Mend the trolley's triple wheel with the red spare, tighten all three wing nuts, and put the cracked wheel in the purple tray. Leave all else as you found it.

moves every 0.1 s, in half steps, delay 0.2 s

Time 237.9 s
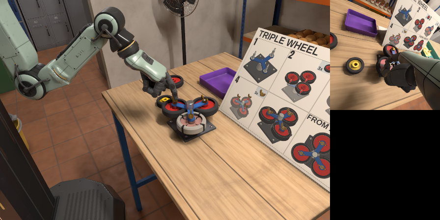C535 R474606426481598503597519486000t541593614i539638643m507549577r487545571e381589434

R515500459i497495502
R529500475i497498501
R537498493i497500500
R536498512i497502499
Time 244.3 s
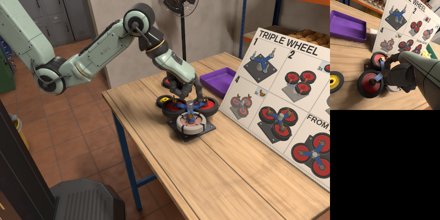C535 R496606418480598503597520486000t541593614i537632645m507549577r487545571e402583430

hold
R517500492
R533502490
R539502501
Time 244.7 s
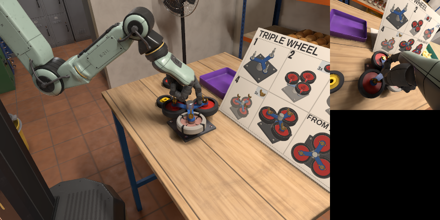C535 R497607418481598503597520486000t541593614i537632645m507549577r487545571e403583429

R534502515
R523500529
R511500539
R491498541i503503499
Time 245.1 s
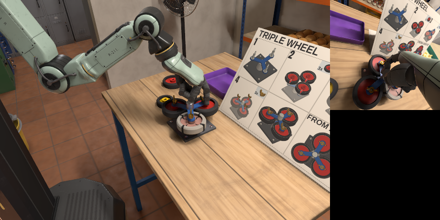C535 R504607419480598503597520485000t541593614i535629646m507549577r487545571e409581430

R473498533
R460500513i503499501
R457500493i502496502
R467502475i501495502
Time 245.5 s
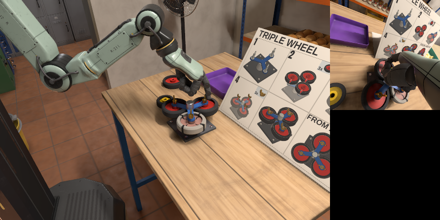C535 R502607426481598503597519485000t541593614i537636643m507549577r487545571e404583432

R483502463i499496502
R503500458i498496501
R520498462i497497501
R534498478i497498500
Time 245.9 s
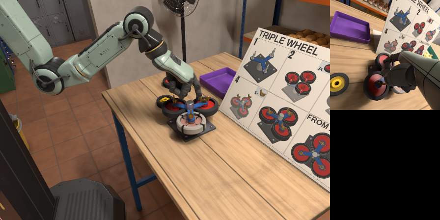C535 R496607421481598503597519486000t541593614i541632645m507549577r487545571e402583430

R542496496i497501500
R537496516i498503499
R526498531i499505498
R507498537i501505498
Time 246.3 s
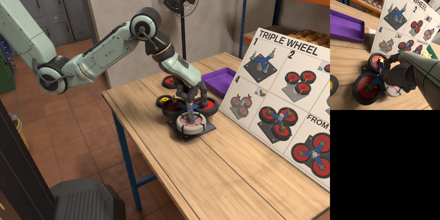C535 R503607417480598503597520486000t541593614i536627647m507549577r487545571e409581429

R490496537i502505498
R472498529i503502499
R459502518i503499501
R459502499i504498501
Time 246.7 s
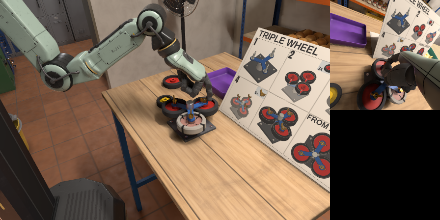C535 R504606424481598503597519485000t541593614i534635643m507549577r487545571e407582431

R464502480
R479502464i500494503
R498502457i497494503
R517502459i493493503
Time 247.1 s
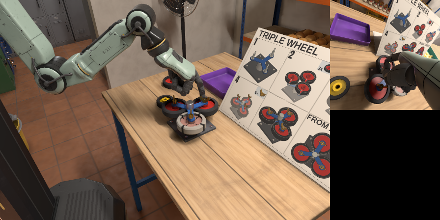C535 R497606423482598503597519486000t541593614i543638642m507549577r487545571e402584431

R530504470
R537502491i496499501
R536500512i497502500
R526498531
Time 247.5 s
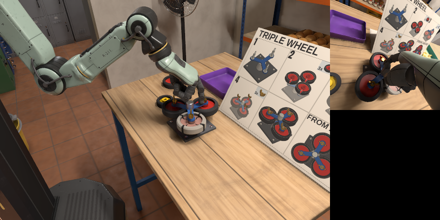C535 R501607416481598503597520486000t541593614i537627647m507549577r487545571e407581428

R511498539i500502499
R493498539i502502499
R475500533i503502499
R461502517i503500500
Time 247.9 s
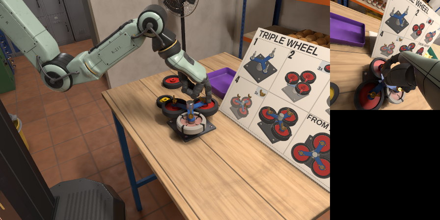C535 R505606422481598503597520485000t541593614i533631646m507549577r487545571e409581431

R454502498i503497501
R462500478i502494502
R475500463
R496500456i497493503
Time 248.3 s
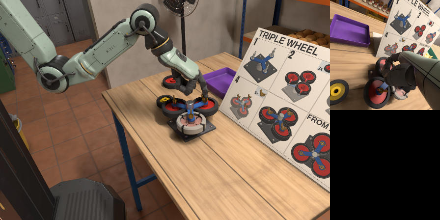C535 R498606425482598503597519486000t541593614i539638642m507549577r487545571e402583431

R517502457i497494502
R532500470i496496502
R539498493i497500500
R536496514i497502499
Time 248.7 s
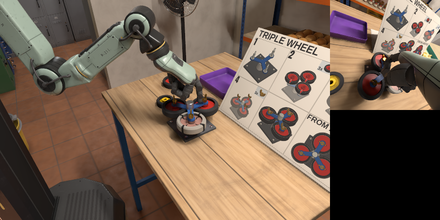C535 R499606417481598503597519486000t541593614i539626646m507549577r487545571e406582428

R528496531i498504499
R511498539
R493500541i501505498
R475500533i503506498
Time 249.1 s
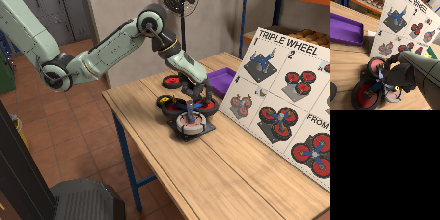C535 R506605420480598503597520485000t541593614i534626647m507549577r487545571e410580430

R462500521i503504499
R459500499i503501500
R462500480i503497501
R475500465
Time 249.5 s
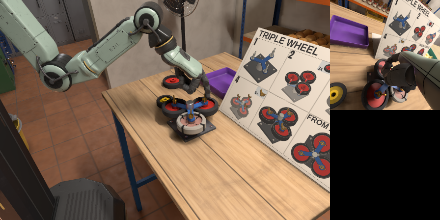C535 R501605426481598503597519485000t541593614i536638643m507549577r487545571e405582432

R492500457
R508500457
R522500462i489494504
R532502478i488492504
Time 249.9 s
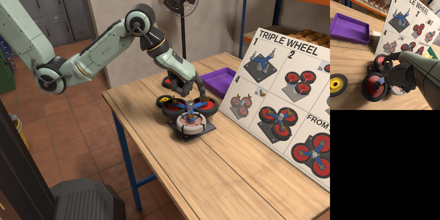C535 R498605421481598503597519489000t541593614i550639641m507549577r487545571e404582429

R538504505i495493503
R528500531i499498501
R509498539
R499498523i502502499
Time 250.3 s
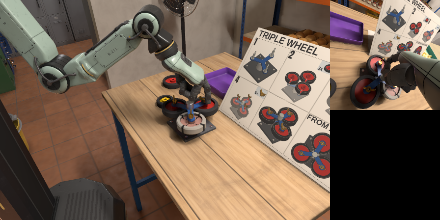C535 R505606418480598504597520486000t541593614i535630646m507549577r487545571e410580429

R498500509
R500500502
Ri503500500
R499500504
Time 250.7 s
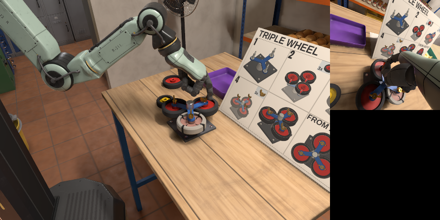C535 R505605422481598503597520485000t541593614i535632645m507549577r487545571e410580430

R491500512
R480502521
R472500519i502498501
R467500508i502496501
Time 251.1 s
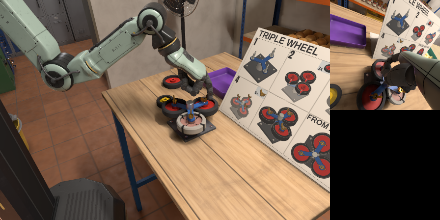C535 R504605424481598503597519485000t541593614i537634644m507549577r487545571e408581431

R467500489
R469500474i500494502
R486500466i499499501
R504502464i498501500
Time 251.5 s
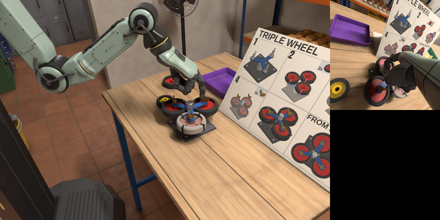C535 R498605424481598503597519486000t541593614i539631645m507549577r487545571e402583431

R522502470
R532502480
R534500498
R532500513
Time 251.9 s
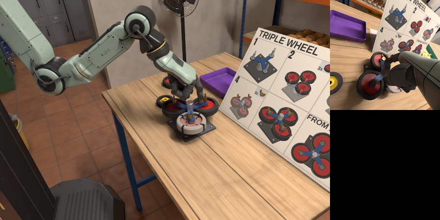C535 R499606417481598503597520486000t541593614i537631645m507549577r487545571e406582429

R521500528
R508500535
R502500524
hold
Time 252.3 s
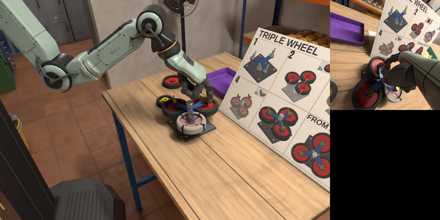C535 R505606420480598503597520486000t541593614i537632645m507549577r487545571e410580430

hold
hold
R503486495
R504472491500500498500
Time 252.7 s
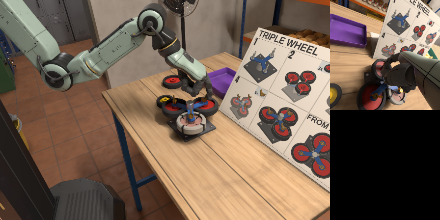C535 R505606422481598503597520486000t541593614i537632645m507549577r487545571e409580430

R501468487499500494500
R499470486499500488500
R497480486498500484500
R495492487496500484500
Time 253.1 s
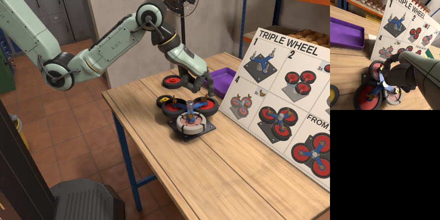C535 R506600420484599503598516486000t541593614i537632645m507549577r487545571e410580429

R498498490497500488500
R499500494500500492500
R499500496499500494500
R500500498500500498500
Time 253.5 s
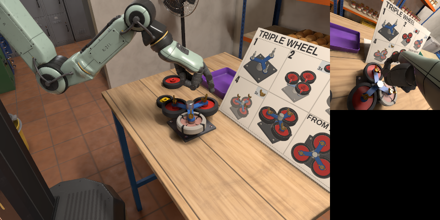C535 R506598418495600501599505486000t541593614i537632645m507549577r487545571e405582429

hold
hold
Rt500498502i499500500
Rt499481519i495499501m500500502
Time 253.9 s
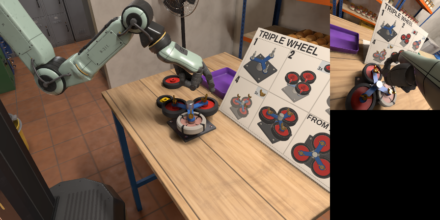C535 R506599417496600501599504486000t541593614i537632645m507549577r487545571e404583429

Rt493450535i489496503m501501506r500501503
Rt487421532i490494503m501501507r500501505
Rt483419514i490494502m501503509r500502507
Rt485443500i493497501
Rt491472495m500503504r500502504
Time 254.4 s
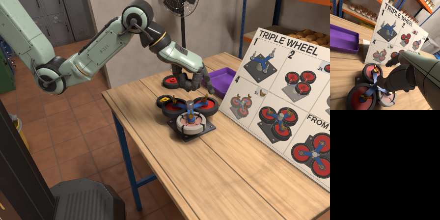C535 R506599417496600501599504486040t532529651i526627648m508549584r487546575e404583429

hold
hold
hold
Rt500499500
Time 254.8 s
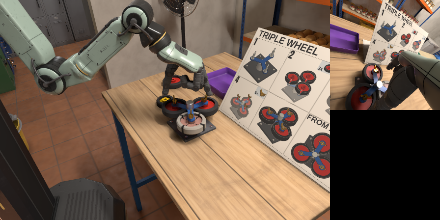C535 R506599417496600501599504486081t520488647i520623649m508553590r487549580e404583429

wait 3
R500500492500500498500t500507502i500498501
R500500484500502498500t500511502i500494501
R501500477500502498500t500513501i500491501
R502500473499502496500t500511500i500491500
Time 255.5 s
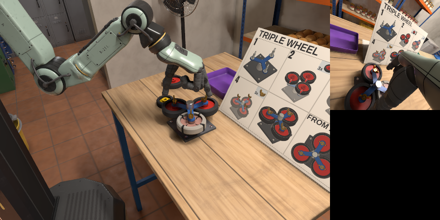C535 R506599416497600501599503485074t520493649i520620650m508553590r487549580e404583429

R501500471499502494500t500509500i500491500
R503500469499502494500t500509500i500491500
R504500464499504494500t500509497i500490498
R504504462499504494500t500510490i500489492
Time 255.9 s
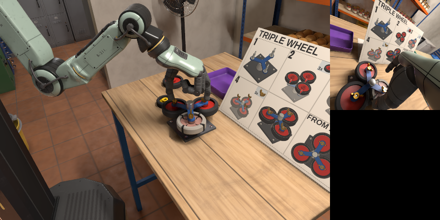C535 R507599409501600500599499484054t520507649i520607650m508553590r487549580e403583427

R502508467499502494500t501510485i501490487
R503508470499502496500t502509483i502491483
R501508477499502496500i502492488
R500508482499502496500t501506495i501492495
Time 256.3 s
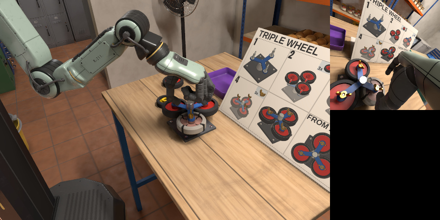C535 R508600402504600500598496482032t521521634i521592636m508553590r487549580e402583425

R499508488499502496500t500508499i501491499
R499508494t500510500i500495500
R498506499t500507500i501495500
Rt500501500i500496500
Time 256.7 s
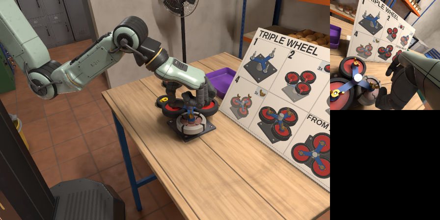C535 R508602399507600499598493480018t522530629i523581630m508553590r487549580e400584425

Rt500499500
R500500500t500501500i500498500
Rt500503500
R500504500t500502499i500497499m500500499r500500499
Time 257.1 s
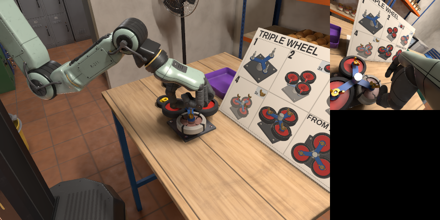C535 R507602399507600499598493480014t522532629i523578630m508553590r487549580e400584425

R502516500500498500500t500501500i500499500m500499500
R502530500t500501499i500499499
R500536500500498500500t500501500i500501500m500500501
R500536498
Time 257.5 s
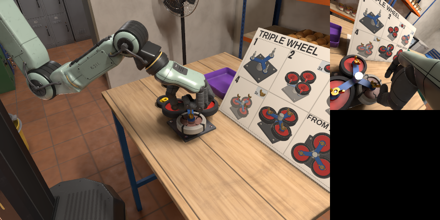C535 R508606398507600499598493481010t522535628i524576630m508552589r487549579e399584425

R500530498i500501501r500500501
R500520498
R500510500
hold
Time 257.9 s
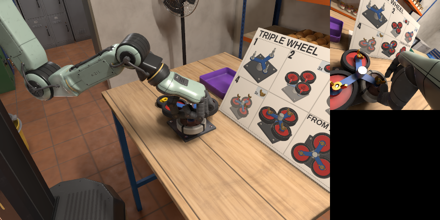C535 R508612398507600500598493482010t522536628i524577631m508552590r487549580e397585426

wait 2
Rt500503500i500496500
Rt500505500i500495500
Ri500495500
Ri501495500
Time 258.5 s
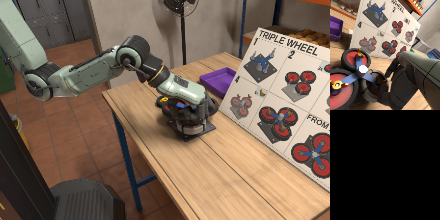C535 R508613398507600499598493482007t522537628i524575631m508552590r487549580e397585426

Ri501495500
Rt500501500i501495500
Rt500503500i500495500
Rt500504500i500495500
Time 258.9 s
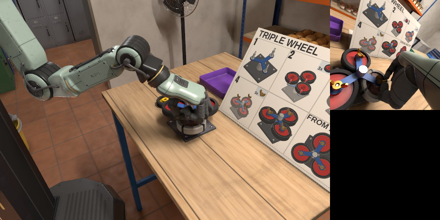C535 R508613398507600499598493482001t522541628i525569631m508552590r487549580e397585426

Rt500504500i500496500
Rt500504500
R500496500t500501499i500498498m500500499r500500499
R498486499t501502498i501496497m500500497r500500497
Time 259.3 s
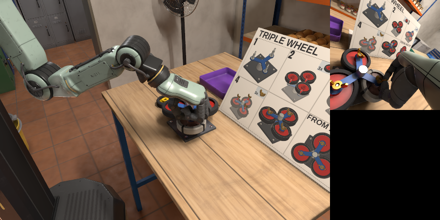C535 R508612398507600499598493482000t522544629i525564632m508552590r487549580e397585426

R499476494498502500500t501504497i501494496m500499496r500500496
R499470488500504500500m500500496r500500496
R498472472500510500500t500505498m500500496r500500497
R494480446500514502500i501495498m500500496r500500497
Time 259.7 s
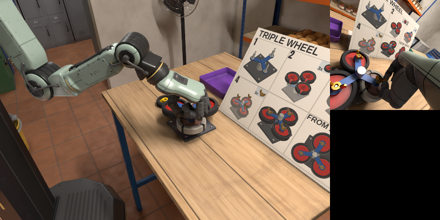C535 R508609397507600499598493481000t522544628i525563630m508552587r487549577e398584425

R492486422500516500500m500500496r500500497
R492494403500520500500t501505498m500500496r500500497
R493508399500522500500m500500496r500501497
R494524403498520500500m500500496r500501497
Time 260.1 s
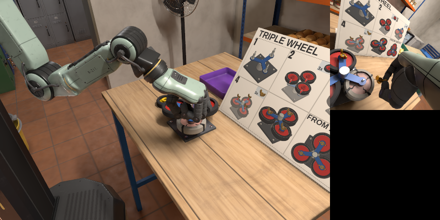C535 R506605383507600498595493470000t522545628i525563631m508552581r487549573e401583420

R495546417498518500500
R496568439498516500500m500501498r499501498
R499580461498510500500
R500576484498506499500
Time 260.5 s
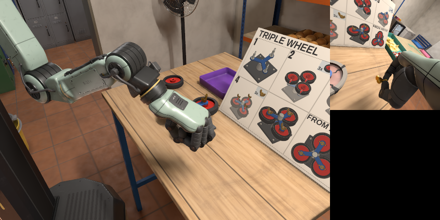C535 R505612363506600498590494456000t522545628i525563631m508553577r487550569e402581415

R501560496m500501499r500501499
R498548500
R498534500
R498524499
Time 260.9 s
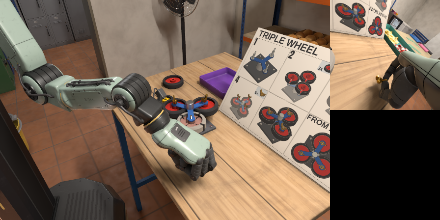C535 R505627359506600497588494453000t522545628i525563631m508554576r486551568e400582416

R498516499
hold
hold
hold
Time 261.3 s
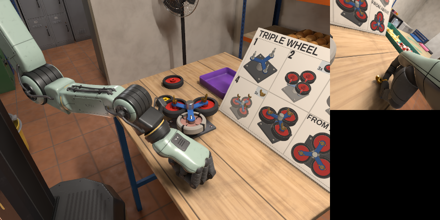C535 R505632359506600497588493453000t522545628i525563631m508554575r486551567e400582416

Rt500503499i500498499
Rt499500500i500499500
Rt500499500i500501500
hold
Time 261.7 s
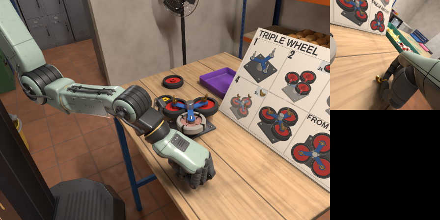C535 R505632359506600497588493453000t522544628i525563631m508554575r486551567e400582416

Rt501499499i500501499
Rt500499500i500501500
Rt500495500i499505500m500500501r500500501
Rt500491501i499511500m500499506r500498505
